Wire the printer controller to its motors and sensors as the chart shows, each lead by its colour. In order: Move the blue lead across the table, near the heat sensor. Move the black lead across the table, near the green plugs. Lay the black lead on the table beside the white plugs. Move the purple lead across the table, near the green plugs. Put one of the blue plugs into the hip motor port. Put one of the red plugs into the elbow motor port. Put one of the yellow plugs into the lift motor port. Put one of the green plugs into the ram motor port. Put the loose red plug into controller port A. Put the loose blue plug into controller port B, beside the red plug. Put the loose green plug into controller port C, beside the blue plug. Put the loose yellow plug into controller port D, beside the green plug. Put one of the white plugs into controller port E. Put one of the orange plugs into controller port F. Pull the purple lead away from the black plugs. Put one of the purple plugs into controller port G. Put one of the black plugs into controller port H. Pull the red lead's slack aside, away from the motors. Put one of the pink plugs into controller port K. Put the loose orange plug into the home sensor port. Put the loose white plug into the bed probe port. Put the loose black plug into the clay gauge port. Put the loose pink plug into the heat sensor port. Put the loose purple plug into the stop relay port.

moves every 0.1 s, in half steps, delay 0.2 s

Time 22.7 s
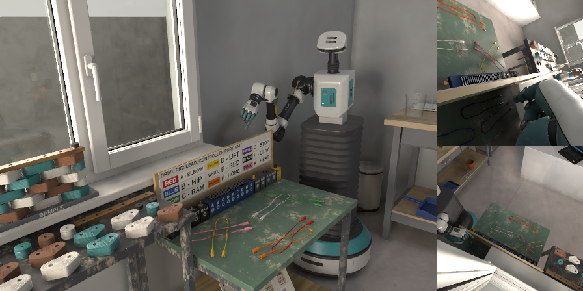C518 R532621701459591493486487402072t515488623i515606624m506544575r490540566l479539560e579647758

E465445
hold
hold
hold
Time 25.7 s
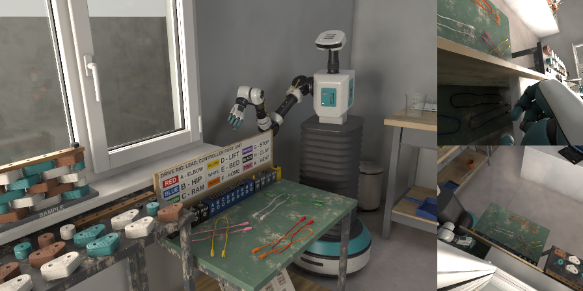C518 R511629694454589499505502400011t517529606i517566608m507544575r490540566l478539560e570639758

R482622479513488487500
R482624481510490487500
R482622484506492489500
R479624484501494493500
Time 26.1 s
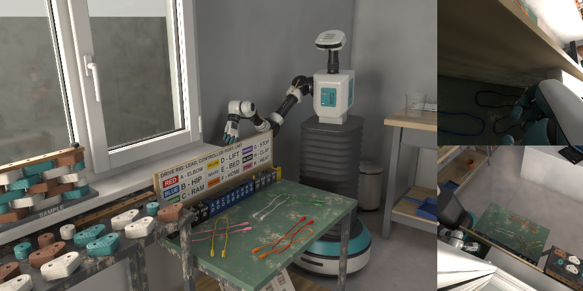C518 R506654690462592506515512402011t517529606i517566608m507544575r490540566l478539560e571640757

R478622483497498497500
R473608473491500503500
R471590464487500507500
R469564460484502513500
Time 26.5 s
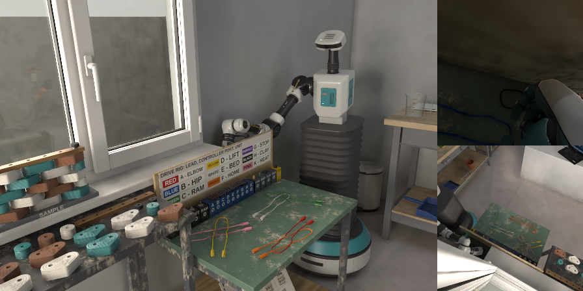C518 R502679687467594506519512403011t517529606i517566608m507544575r490540566l478539560e572639754

R472536460484504515500
R476514464484504515500
R481502471486504514500
R486496483491502511500
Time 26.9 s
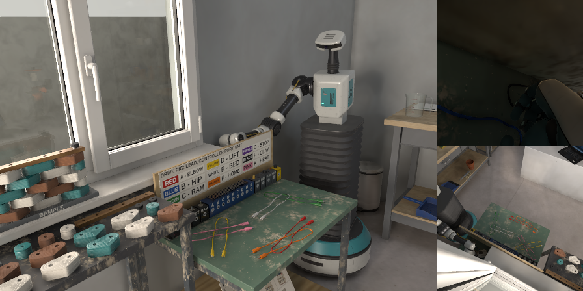C518 R495691679461592498517505402011t517529606i517566608m507544575r490540566l478539560e572634749

R493496490494502508500
R497494494
hold
hold
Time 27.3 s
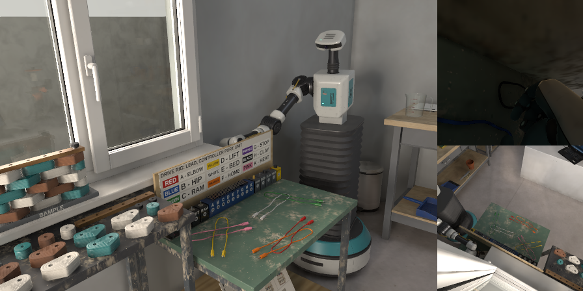C518 R492692675455589493515500401011t517529606i517566608m507544575r490540566l478539560e572633747

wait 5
R503494503
hold
hold
hold
R506498500
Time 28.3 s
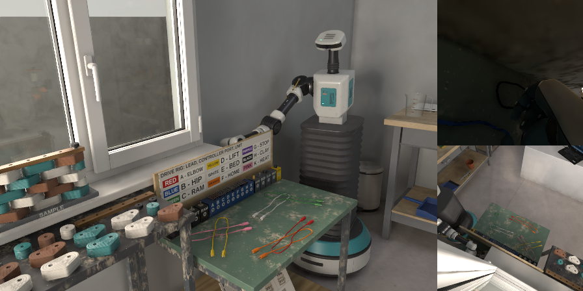C518 R492692675454589493515500401011t517529606i517566608m507544575r490540566l478539560e572633747

R508504500
R510514502500500503500
R510522502
R507522501500500503500
R506518500
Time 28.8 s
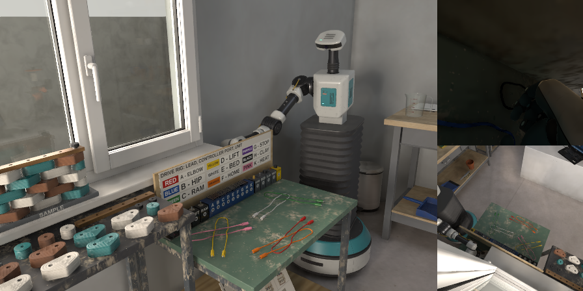C518 R493695675453588493515500401011t517529606i517566608m507544575r490540566l478539560e573634747

R504510501
R504504501
hold
hold
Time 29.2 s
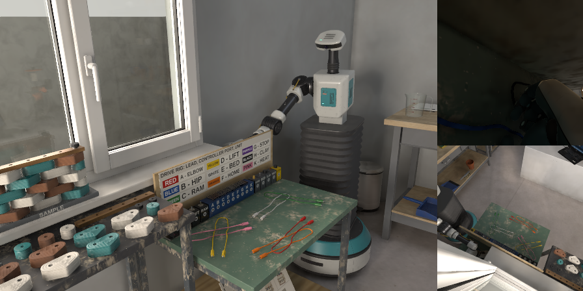C518 R493698675453588493515500401011t517529606i518566608m507544575r490540566l478539560e573633746

hold
hold
R503500503t500505500i500495500
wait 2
Ri500496500
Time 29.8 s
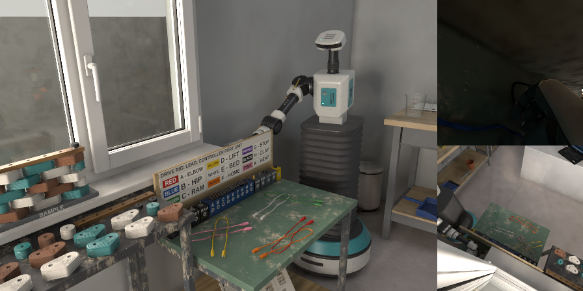C518 R493698675453588493515500401006t517532606i518563607m507544575r490540566l478539560e572632746

R504500504t500501500i500496500
Rt500497501i500496501
Ri500496501
Ri500496501
Rt500498500i500495500
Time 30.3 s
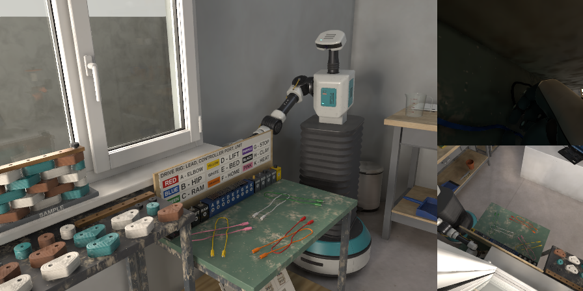C518 R493698675453588493515500401004t517532606i518558608m507544575r490540566l478539560e572632746

Ri500495500
Rt500501500i500499500
Rt501510496i501493496m500500498r500500499l500500499
Rt502519490i503486490m500500497r500500497l501500497
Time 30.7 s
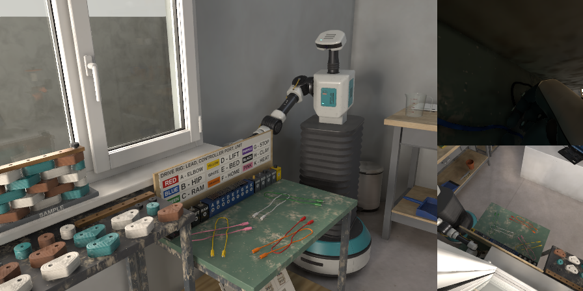C518 R493698675453588493515500401003t517531606i519553607m507544574r490540566l478539560e572632746

Rt503524486i504481486m500500497
Rm500500497r500500497l501501497
Rt503521487i504482487m500500497r500500497l501500498
Rt503521486i504481486m500500497l500500498
